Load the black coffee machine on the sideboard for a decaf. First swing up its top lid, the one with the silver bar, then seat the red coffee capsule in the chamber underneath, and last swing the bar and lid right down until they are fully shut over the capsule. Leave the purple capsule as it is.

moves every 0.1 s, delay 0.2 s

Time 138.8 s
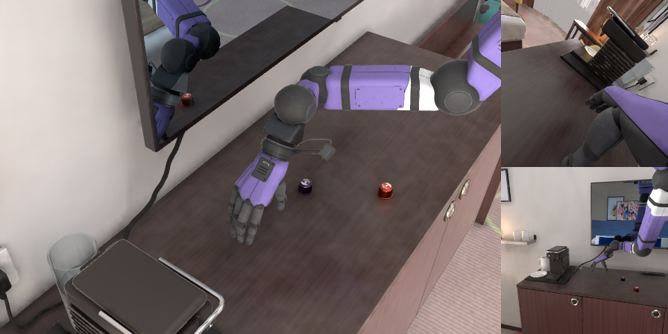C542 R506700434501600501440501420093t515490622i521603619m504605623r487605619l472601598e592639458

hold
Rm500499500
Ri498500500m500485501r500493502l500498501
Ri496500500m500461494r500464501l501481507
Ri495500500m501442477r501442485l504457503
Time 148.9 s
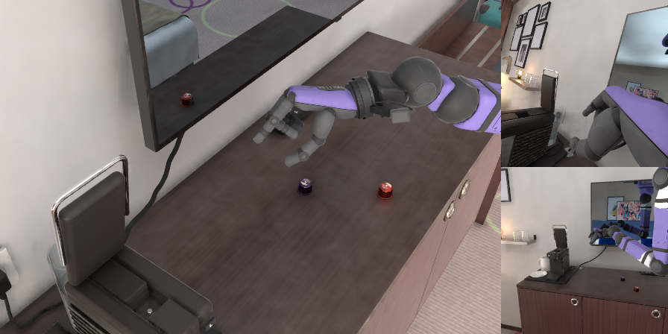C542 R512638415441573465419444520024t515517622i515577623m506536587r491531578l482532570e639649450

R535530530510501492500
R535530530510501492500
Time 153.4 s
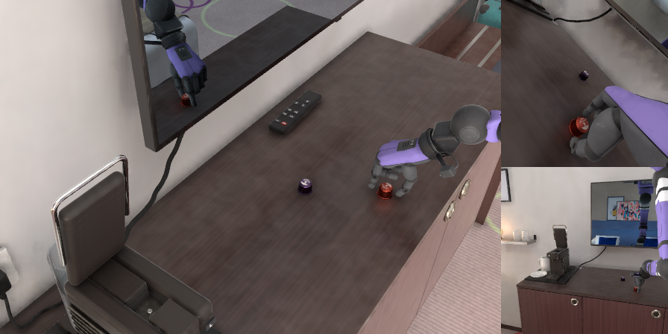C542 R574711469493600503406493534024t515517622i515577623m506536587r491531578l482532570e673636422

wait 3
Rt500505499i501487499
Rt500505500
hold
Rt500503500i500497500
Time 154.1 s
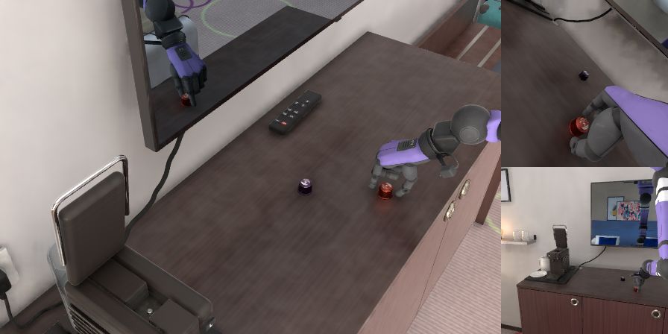C542 R574711469493600503406493534022t515518622i515575623m506536587r491531578l482532570e673636422

Rt500501499i499502500
Rt500506498i500497499m500499498r500499498l500500499
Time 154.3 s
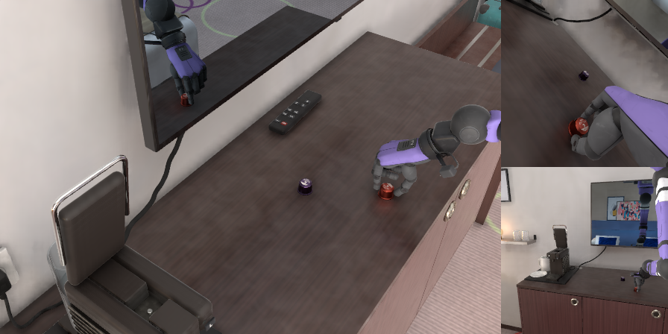C542 R574711469493600503406493534015t515521622i516566623m506536587r491531578l482532570e673636422

Rt501510497i501491498m500498496r500499496l501499496
Rt501510498i502490498m500498496l502499496
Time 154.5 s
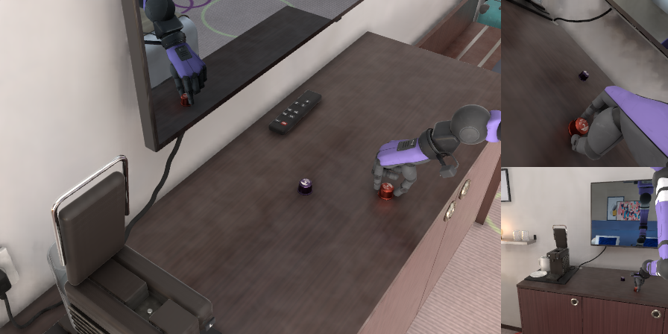C542 R574711469493600503406493534015t515522622i515567623m506536587r491531578l482532570e673636422

Rt501510498i502490498m500498496r500499496l502500496
Rm500498496r500499496l502500496
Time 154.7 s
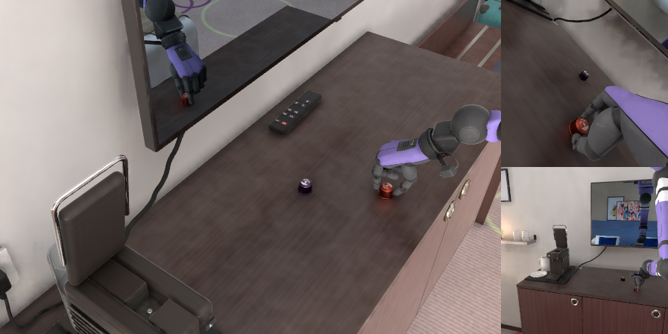C542 R574711469493600503406493534012t515524621i515566622m506535585r491531577l482532569e673636422

Rt501510498i501490498m500498496r500499496l501499496
Rm500499496r500499496l501499496
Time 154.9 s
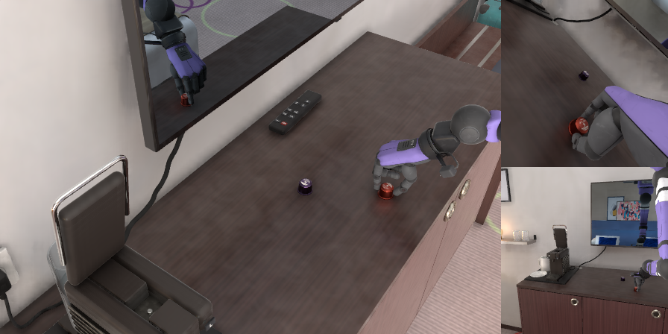C542 R574711469493600503406493534011t515524621i516565622m506534583r492530575l483531566e673636422

Rm500499496r500499496l500499496
Rm500499496r500499496
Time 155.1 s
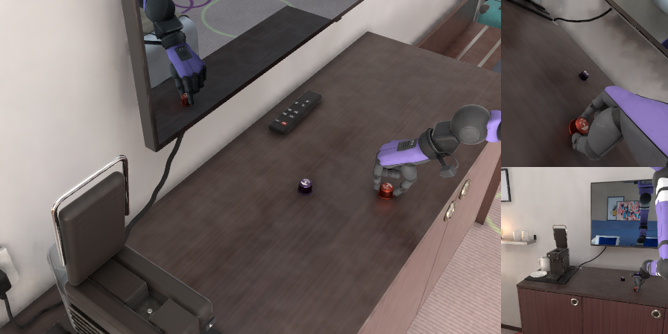C542 R574711469493600503406493534010t515524621i516565622m506533580r492530573l484531563e673636422

R500493500m500499496r500499496l500500498
R500483500m500499496r500499496l500501498
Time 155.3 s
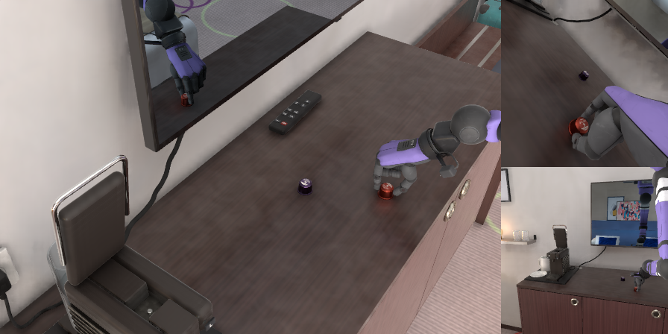C542 R574711469493600503406493534010t515524621i516565622m507532578r492529571l484530561e673636422

R495472494501497502500
R487465487503492504500m500500497r500500497
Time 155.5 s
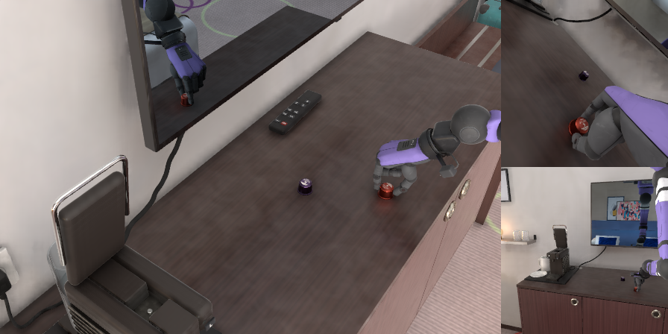C542 R574711469493600503406493534010t515524621i516565622m507532576r492529569l484530559e673636422

R479462478504487506500
R472463471504484506500
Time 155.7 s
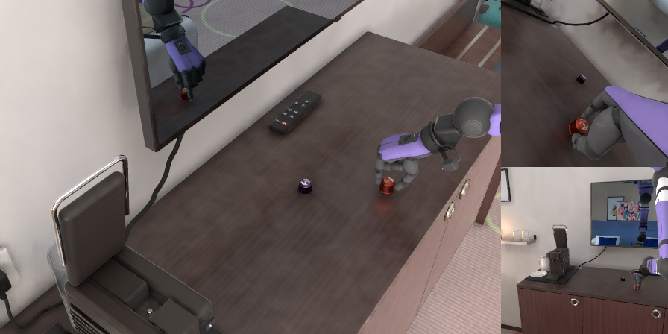C542 R573705469493600503406492533010t515524621i516565622m507531573r492528567l483531557e674635422

R467468465504483507500m500501498r500501498
R463473462503483507500
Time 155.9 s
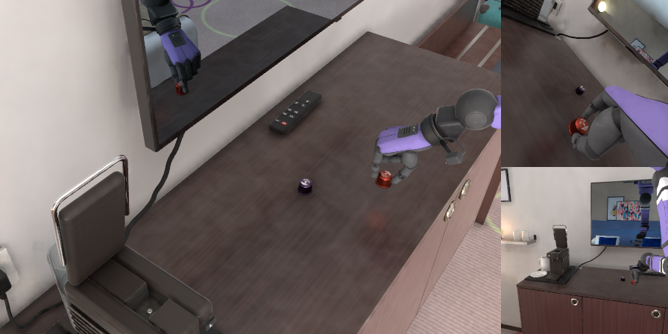C542 R570699466490599505405489528010t515524621i516565622m507531572r492528566l483531557e678635427

R462477460501485507500
R461478460500487506500
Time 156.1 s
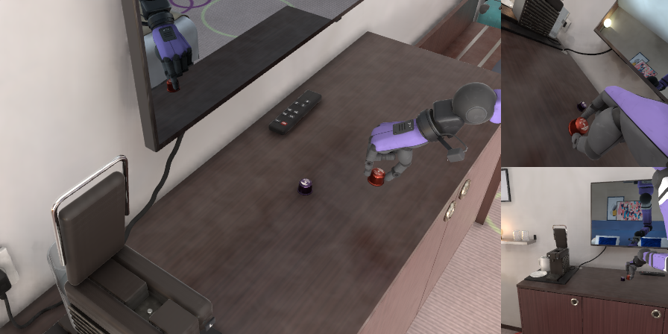C542 R563690458483598506402483513010t515524621i516565622m507532571r492528565l483531557e679636437

R461479460500488506500
R462479460499490506500
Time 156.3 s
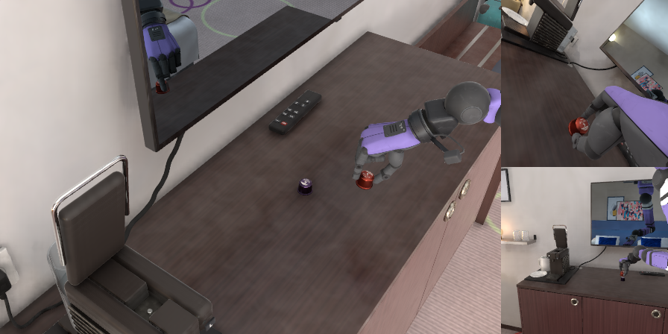C542 R557687452480598506402479504010t515524621i516565622m507532570r492529565l483531557e676638445

R462479460498492507500
R462479461497493506500
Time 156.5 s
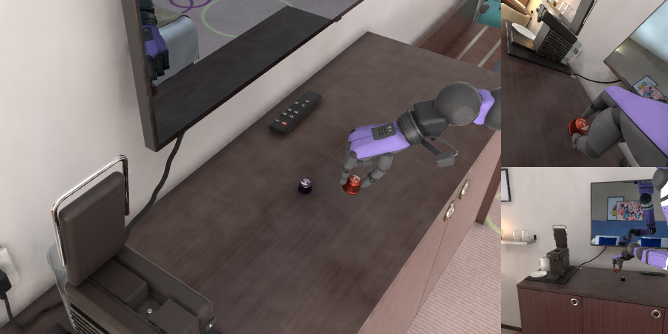C542 R547681442474596504404474494010t515524621i516565622m507532570r492529565l483531557e670641451

R461479461497494505500
R461479461497496505500
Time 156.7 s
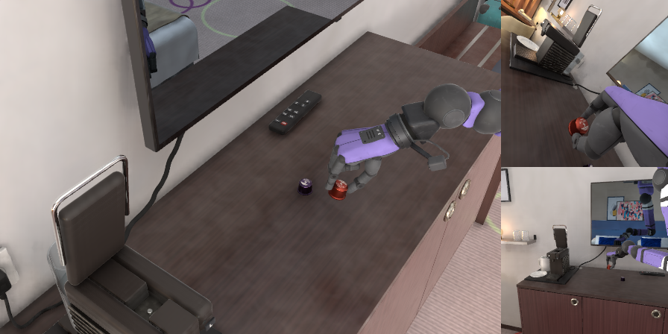C542 R539677434469595501405470489010t515524621i516565622m507532570r492529565l483531557e662644454

R461479460496497504500
R462479461496498503500
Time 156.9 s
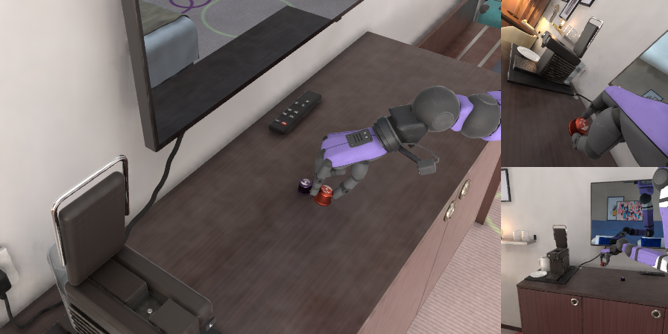C542 R531673426466594498407466485010t515524621i516565622m507532570r492529565l483531557e654646454

R461478462496499503500
R462479461496499502500
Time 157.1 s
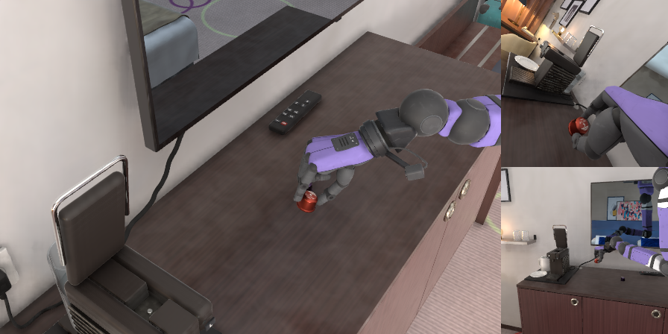C542 R523669418463593495408463484010t515524621i516565622m507532570r492529565l483531557e644648452

R461479461496500501500
R461478461496501501500
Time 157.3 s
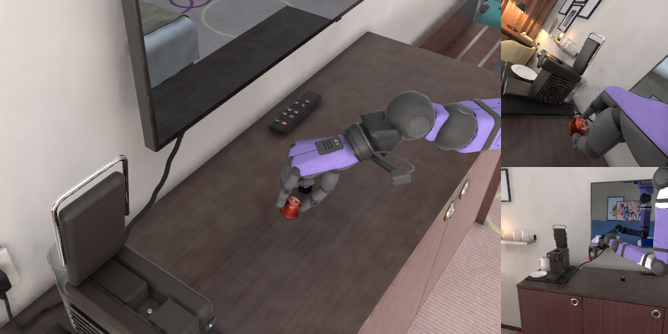C542 R515664410462592492409461484010t515524621i516565622m507532570r492529565l483531557e635649449

R461478460496501500500
R461479461496501499500
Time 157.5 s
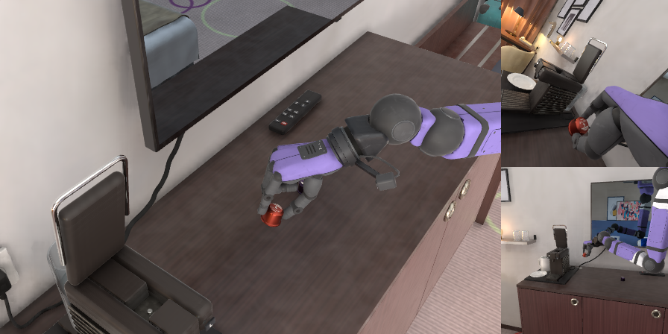C542 R507660402461591489410460485010t515524621i516565622m507532570r492529565l483531557e625649444

R459480460497502497500
R459483459498502496500
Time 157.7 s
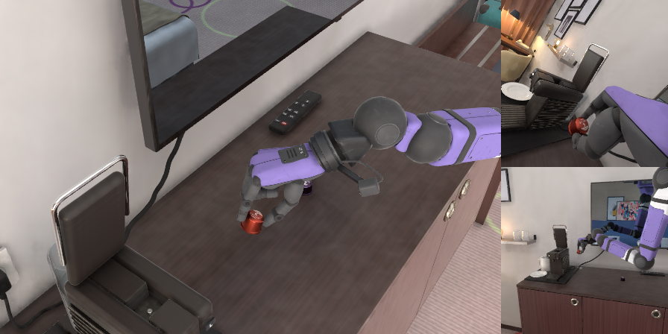C542 R499656394461591487410459487010t515524621i516565622m507532570r492529565l483531557e615647438

R458489458500503493500
R459497458503503489500
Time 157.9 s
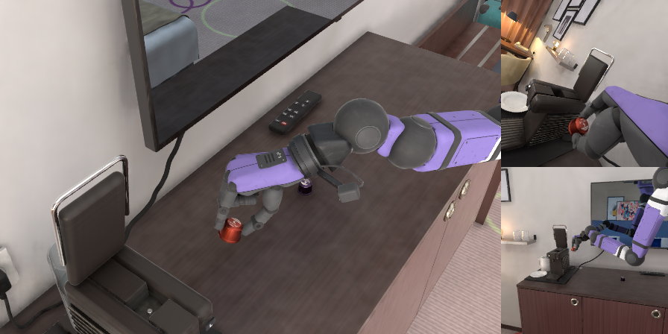C542 R491652386462591485409461489010t515524621i516565622m507532570r492529565l483531557e606643431

R461500459505503487500
R467501465507502486500
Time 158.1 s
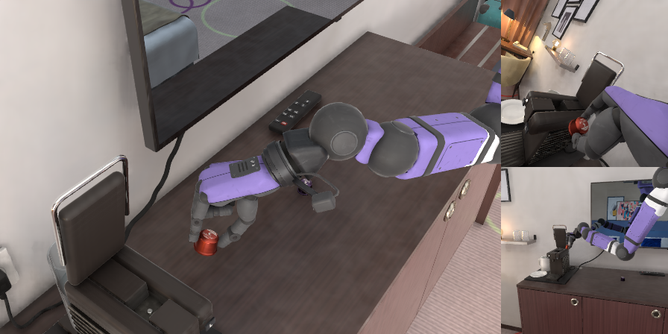C542 R483650378466593485407465491010t515524621i516565622m507532570r492529565l483531557e595638424

R474502473508502486500t502511497r500500498
R479501479507502487500
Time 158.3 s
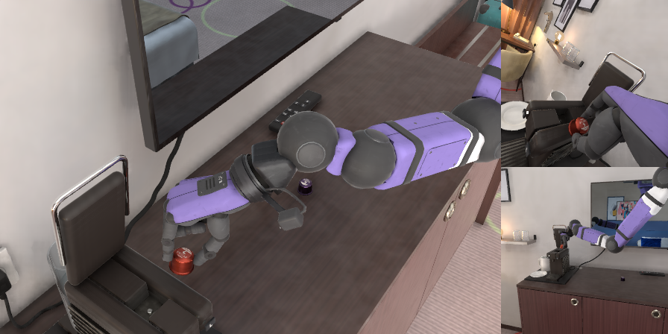C542 R475649369474596489404473492010t515524621i516565622m507532570r492529565l483531557e585628414

R486501485506502490500
R493501493
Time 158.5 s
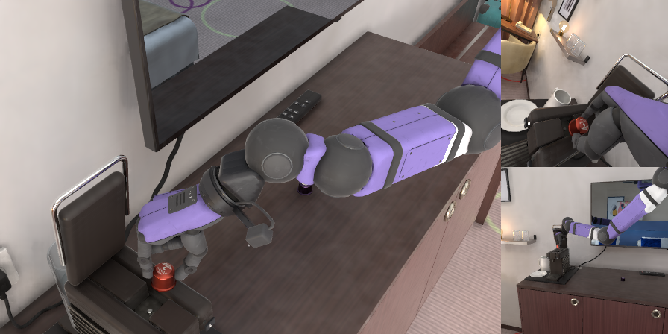C542 R469650364484599494402483492010t515524621i516565622m507532570r492529565l483531557e576617407

R499501498501500498500
hold
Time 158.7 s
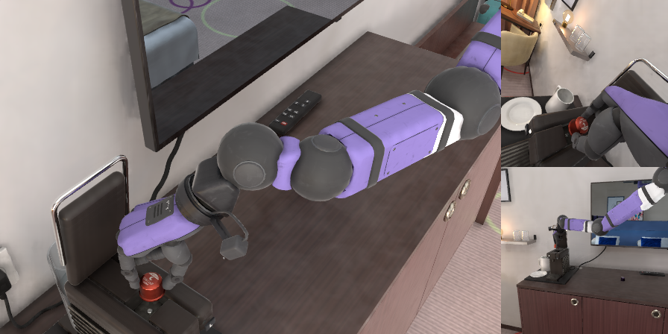C542 R466650361491600499401491493010t516524621i516566622m507532570r492529564l483531557e570607402

hold
R497505504
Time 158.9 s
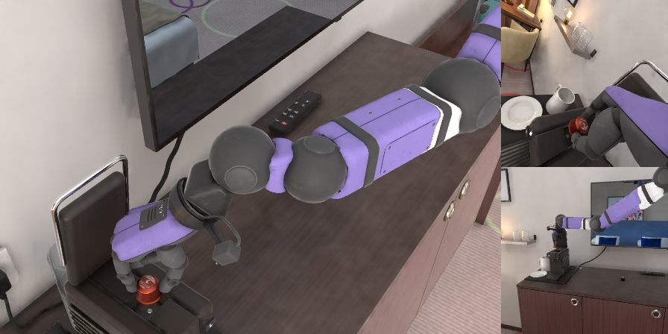C542 R466650360493600500400493493010t516524621i516566622m507532570r492529564l483531557e569605401

R494511508
R493515508
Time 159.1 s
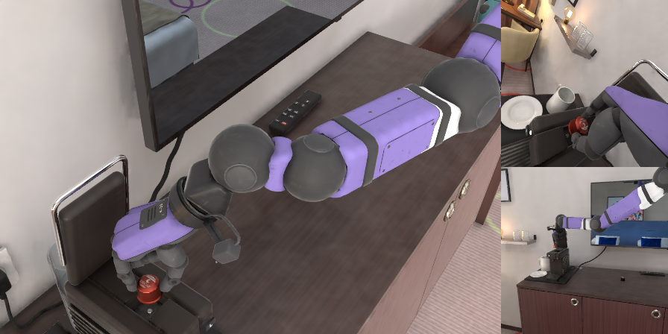C542 R466650360493600500400493493010t516524621i516566622m507532570r492529564l483531557e569605401

R496516504
R498514501
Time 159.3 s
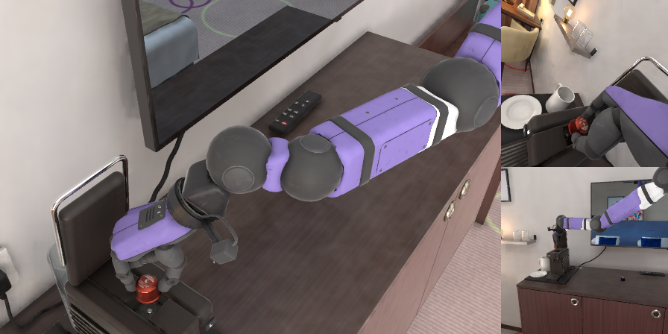C542 R465652362493600500400493493010t516524621i516566622m507532570r492529564l483531557e568605402

R500512501
R500509500
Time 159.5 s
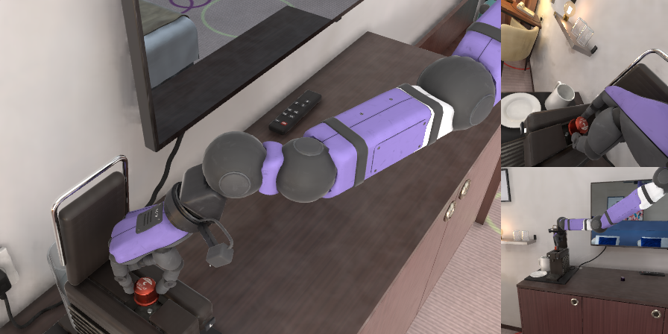C542 R464654362493600500400493493010t516524621i516566622m507532570r492529564l483531557e568605403

R500508500
R500505500t500510498
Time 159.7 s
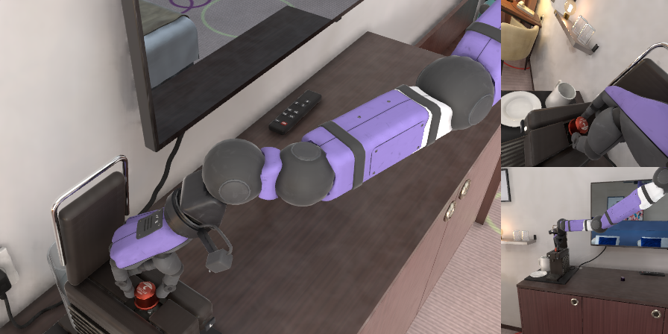C542 R464658363493600500400493493010t516524621i516566622m507532570r492529564l483531557e568605404

hold
hold
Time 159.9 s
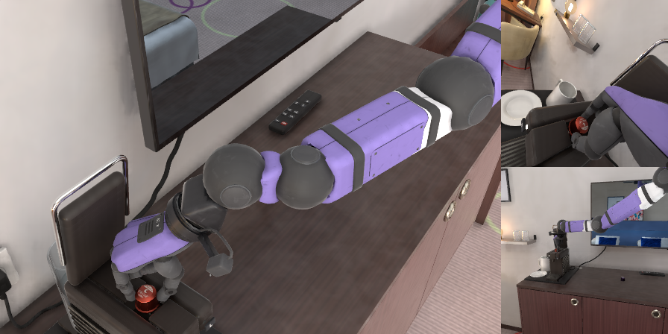C542 R464659363493600500400493493010t516524621i516566623m507532570r492529564l483531557e568605404

R500501500t501505499i501495499r500500499
Rt501500500i500499500r500501500
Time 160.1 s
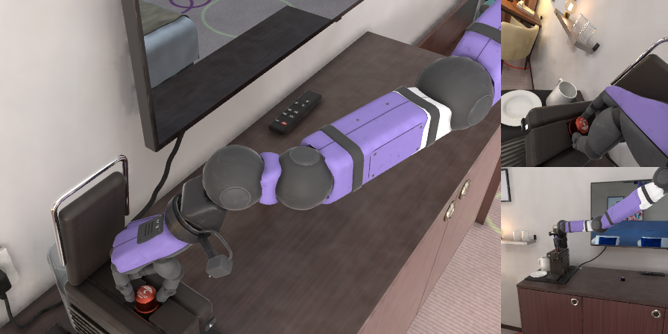C542 R464660363493600500400493493010t515525621i516566623m507532570r492529564l483531557e568605404

R500498500t501498500i500501500r499500500
R500497500t501497500i500502500r500500499
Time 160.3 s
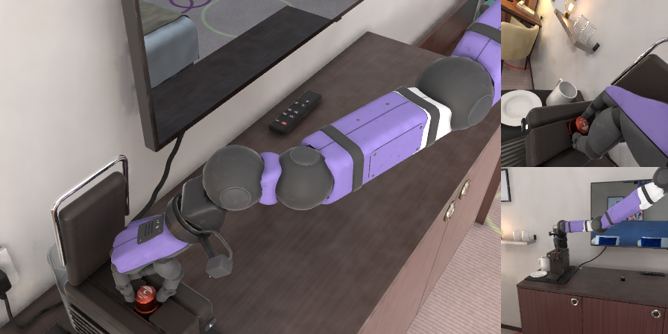C542 R464660363493600500400493493010t515525621i516566623m507532570r492529564l483531557e567605404

R500497500t500495500i500503500r500500499
hold
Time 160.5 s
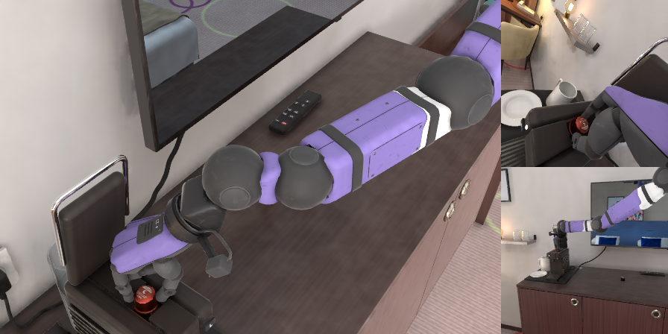C542 R464659363493600500400493493011t516524621i516568623m507532570r492529565l483531557e567605404

hold
hold
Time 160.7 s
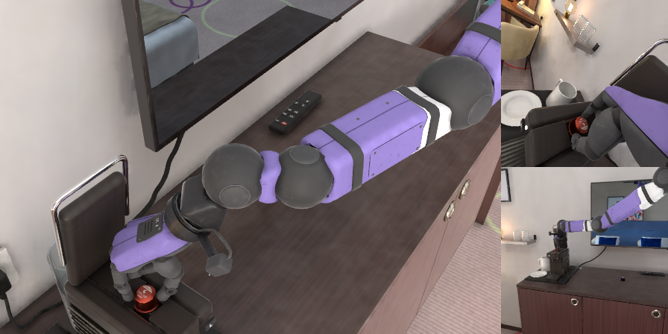C542 R464659363493600500400493493014t516522621i516569623m507532570r492529565l483531557e567605404

hold
R501490500499500501500t500501501i500501500m499504517r499502513l499501514
R503481499498501503500t500505500i500496500m500503515r499502512l499501512
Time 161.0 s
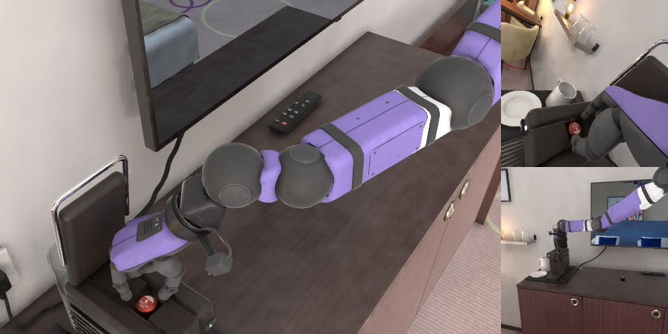C542 R464659363493600500400493493016t516521621i516571623m507532570r493529565l483531557e567605404

R506476498493501507500t501511498i501491499m500502508r499501505l500501506
R511477497489502511500t500513497i501488498m500499496r500499496l501500497
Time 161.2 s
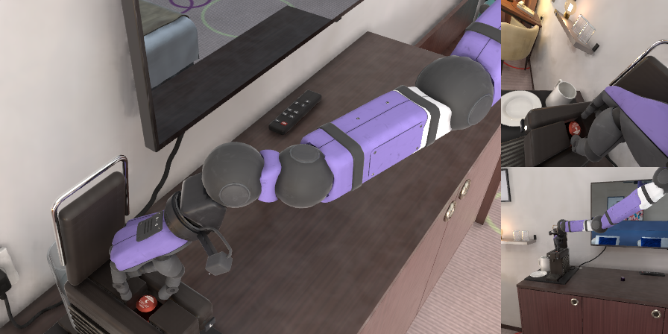C542 R464658363493600499401493493017t515520621i516571623m507533573r492529568l483531560e568606404

R515479499487503513500t499500501i499503500m500501503r500501502l500501502
R516477497486503514500r500501503l500501502
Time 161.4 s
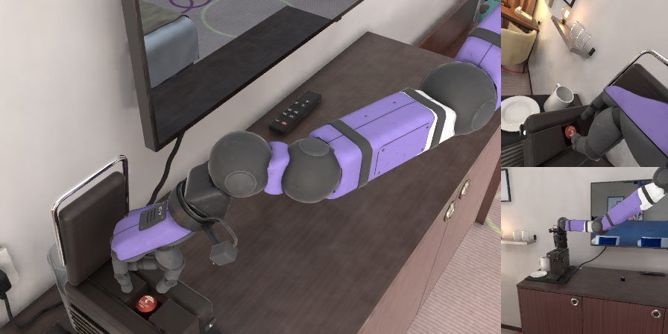C542 R464652362489599496401488494011t516525621i516567623m507535583r492531576l482532568e570609405

R515475499485504513500m500501503
R514472502484504512500m500501502r500500502l500501502
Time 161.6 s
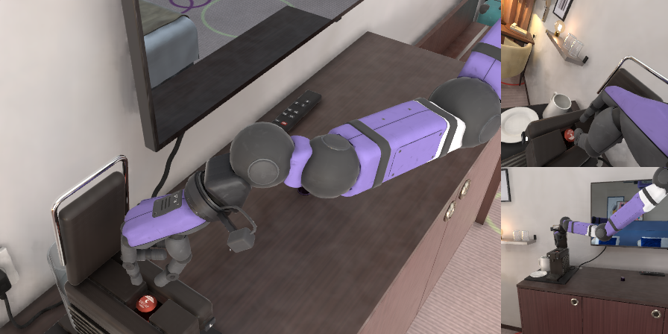C542 R467648362480597487402479498002t516531620i516562622m506534581r492530574l482531565e576617408

R510469508484505512500l500500503
R506468514484506511500
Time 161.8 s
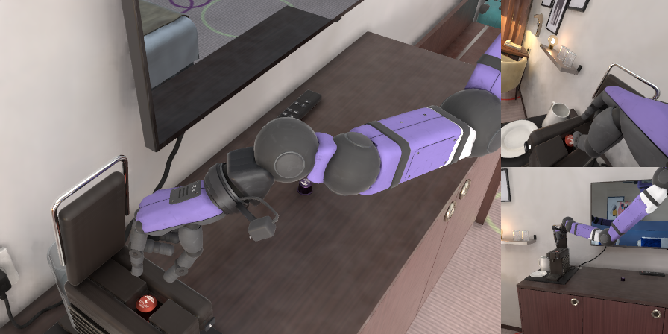C542 R470643361471593478405470502011t515526622i515569623m507536586r492531577l482532568e581624410

R505466517484507510500
R504465518484507510500
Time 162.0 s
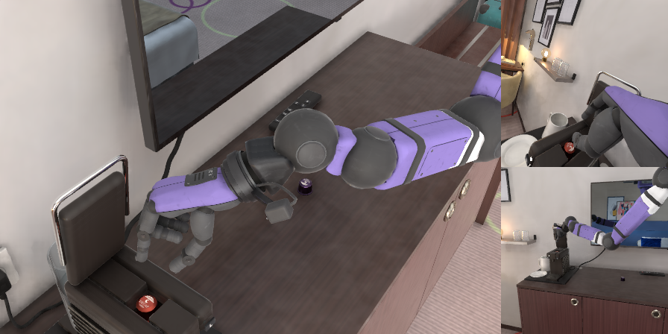C542 R472638361464589471407465507012t515526622i515569623m507536586r492531578l482533569e585628413

R505465518483506510500
R502465519483506509500
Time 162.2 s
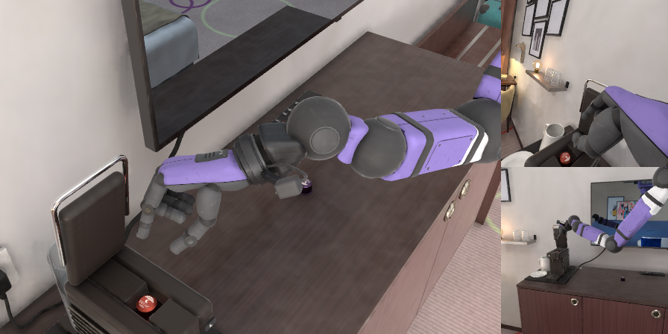C542 R472629365455581462411458518013t515525622i515570623m507536587r492531578l482532570e588631416

R491469523484508507500
R479474527484509506500
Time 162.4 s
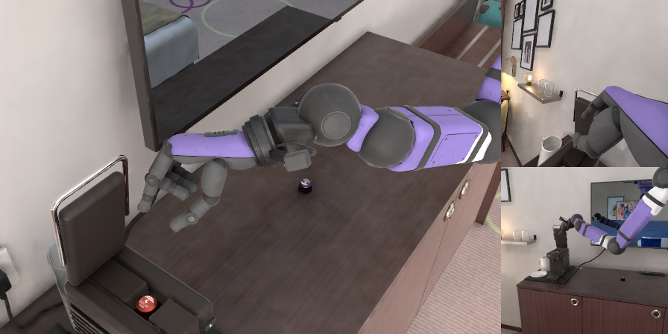C542 R473622368447573456415455527013t515525622i515570623m507536587r492531579l482532570e590633418

R472482527486509504500
R471490524488508503500
